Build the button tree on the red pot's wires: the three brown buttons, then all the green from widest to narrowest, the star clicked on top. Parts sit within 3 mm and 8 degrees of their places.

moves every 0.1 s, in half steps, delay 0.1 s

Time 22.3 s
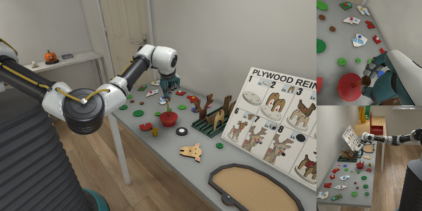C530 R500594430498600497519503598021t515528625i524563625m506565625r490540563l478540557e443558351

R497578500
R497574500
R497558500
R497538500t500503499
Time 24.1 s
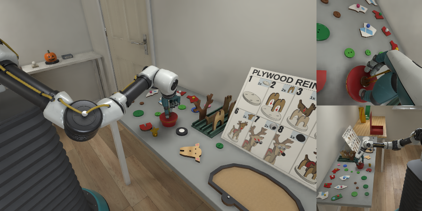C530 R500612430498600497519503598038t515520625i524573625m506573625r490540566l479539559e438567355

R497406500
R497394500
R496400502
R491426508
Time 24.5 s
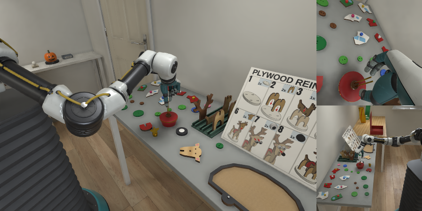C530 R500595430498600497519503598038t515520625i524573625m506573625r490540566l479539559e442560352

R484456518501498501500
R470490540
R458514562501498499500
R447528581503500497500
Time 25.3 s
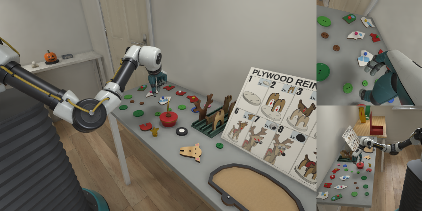C530 R485595453499600500519500598038t515520625i524573625m506573625r490540566l479539559e435573370

R443554588
R442560583501498499500
R439562580500496497500
R438560573499494499500
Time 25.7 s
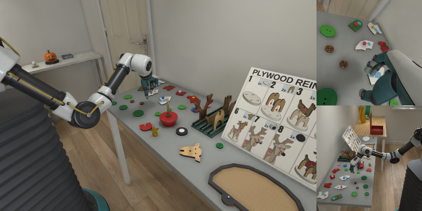C530 R474607470499600502518499598038t515520625i524573625m506573625r490540566l479539559e422582389

R439552566497494497500
R453542547499494499500
R470532527500496497500
R486518509
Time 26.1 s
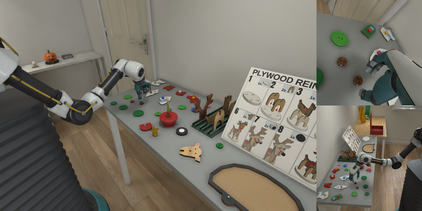C530 R464617481500600500514500599038t515520625i524573625m506573625r490540566l479539559e410586401

hold
hold
hold
R497506500
R497514500503500500500
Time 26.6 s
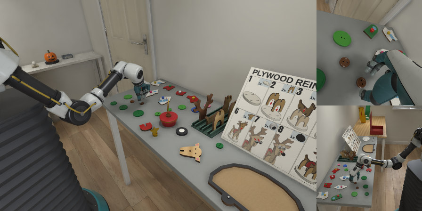C530 R464619482500600500514500599038t515520625i524573625m506573625r490540566l479539559e408586402

R499520499
R499518499
R499516499
R497512500
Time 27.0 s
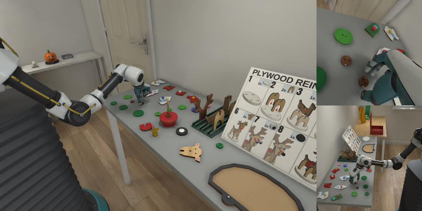C530 R464623482500600501514499599038t515520625i524573625m506573625r490540566l479539559e408587401

hold
hold
Rt500501499
Rt500506499i499495500m500490500
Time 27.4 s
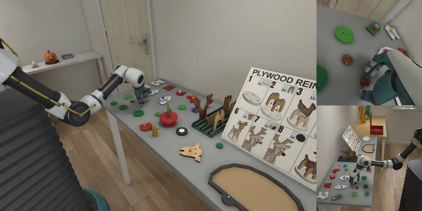C530 R464624482500600501514498599038t515520625i524573625m506573625r490540566l479539559e408587401

Rt500507500
Rt500511500i500495500m500495500
Rt500504500i500495500m500497500
R497502500t500506500i500496500
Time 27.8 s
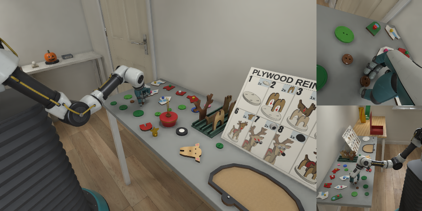C530 R464624482500600501514499599026t515525625i524567625m506565625r490540566l479539559e408587401

Rt501503499i500499500m500499500
Rm500499500r500500499l500501499
Rt501504499r500500498
Rm500498500l500501498
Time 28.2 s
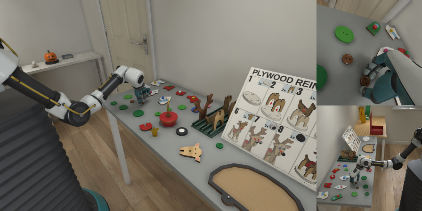C530 R464624482500600501514499599023t515526624i524565625m506563625r490540566l479539559e408587401

Ri500499500r500501498
hold
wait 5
R497498500
R497492500
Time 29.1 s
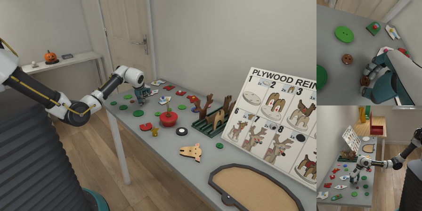C530 R464624482500600501514499599022t515526624i524565625m506563626r490541563l479540557e408587401

R497484500
R497472500t500503500m500499499
R499464499
R499458499
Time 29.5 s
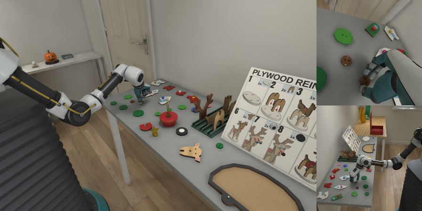C530 R464621482500600501514499599021t515528624i524565625m506563625r490541563l479540557e408587401

R499464499
R497476500
hold
hold
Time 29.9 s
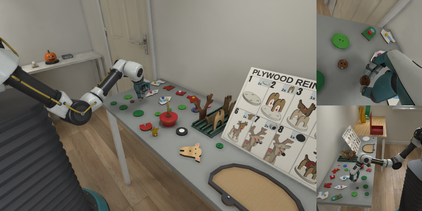C530 R464616482500600502514498599021t515528625i524565625m506563625r490541563l479540557e409586401

R509486490
R523472477501502501500
R542450459
R551436446503504503500
R554420436
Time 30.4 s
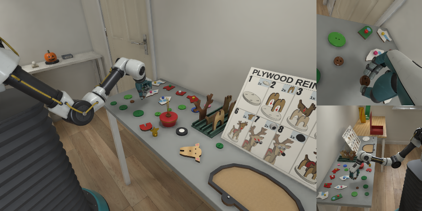C530 R468612478500600502515498599021t515528625i524565625m506563625r490541563l479540557e413585398

R553412429501500501500
R548410425
R544416421497496500500
R546434410496494502500
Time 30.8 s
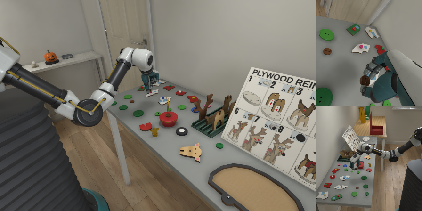C530 R479596465499600503516497599021t515528625i524565625m506563625r490541563l479540557e427579386

R551454401494492500500
R559478395496492502500
R562492397496494502500
R560496406499496501500
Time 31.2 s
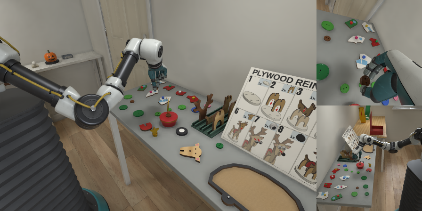C530 R489587447499600500511500599021t515528625i524565625m506563625r490541563l479540557e440567366

R551494422
R534500447
R518508471
R505510488
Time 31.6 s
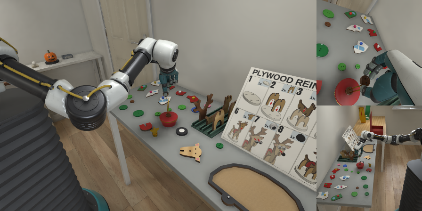C530 R499587431498600500509500600021t515528625i524565625m506563625r490541563l479540557e445555352

hold
hold
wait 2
R496498502499498499500
R496500502
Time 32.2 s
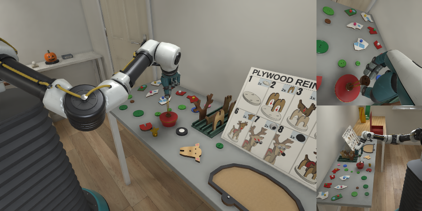C530 R500589430498600500509501600021t515528625i524565625m506563625r490541563l479540557e445555351

R497504500
R499504499
R497506497
hold
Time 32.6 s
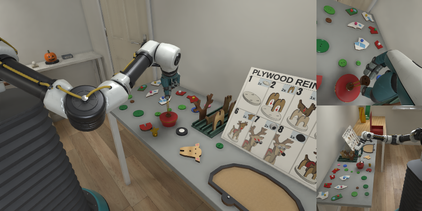C530 R500590430499600499508501600021t515528625i524565625m506563625r490541563l479540557e445556352

hold
hold
R497510500
R497526500
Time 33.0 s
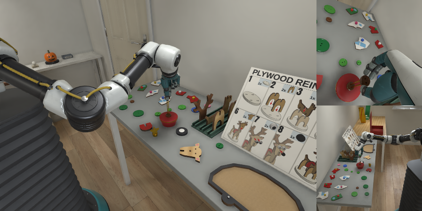C530 R500591430499600499508501600021t515528625i524565625m506563625r490541563l479540557e444556351

R497550500
R497564500
R497572500
R497568500
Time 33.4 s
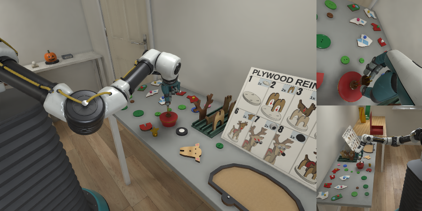C530 R500599430499600499508501600021t515528625i524565625m506563625r490541563l479540557e442560353

R497554500
R497536500t499502500m500499500
R497516500t500501500
Rt500499500i500501500m500501500
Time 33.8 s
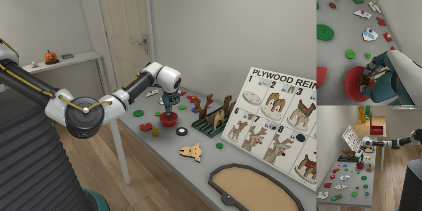C530 R500611430498600499508501600021t515528625i524565625m506563625r490541563l479540557e439565356

Rt500497500i500504500m500503500
Rt500495500i500506500m500506500
Rt500493500i500507500m500509500r500500501l500500501
Rt500495500r500500502
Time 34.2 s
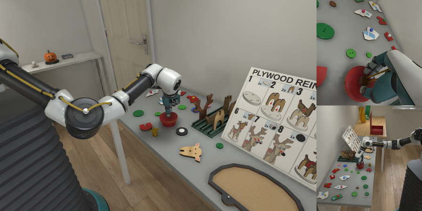C530 R500612430499600499508501600027t515525625i524568625m506566625r490541563l479540557e439566356

Rt500498500m500504500
Rm500501500l500499501
Rr500499501
hold
Rl501500501
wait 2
R497480500
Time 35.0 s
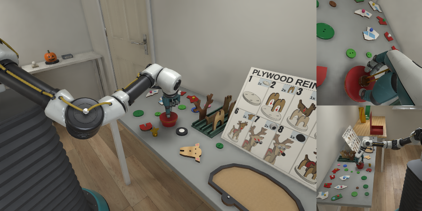C530 R500612430499600499508501600037t515521625i524573625m506573625r490540566l479539560e439566356

R497460500
R499430499
R497408500
R497398500
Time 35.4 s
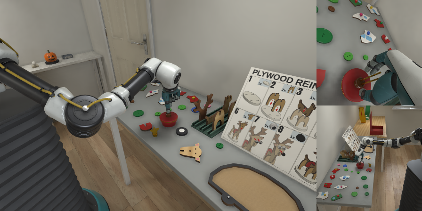C530 R500604430499600499508501600037t515521625i524573625m506573625r490540566l479539560e441563354

R496406502
R489434509501496501500
R480464522501492501500
R461494543499484501500
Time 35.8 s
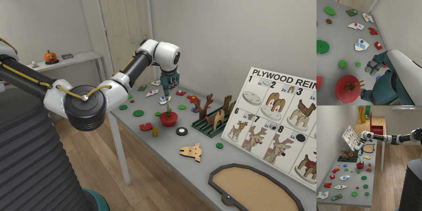C530 R499588431499600500507501600037t515521625i524573625m506573625r490540566l479539560e445555352

R447510563497476500500
R434518580497470500500
R430516588499466501500
R429518592500462500500
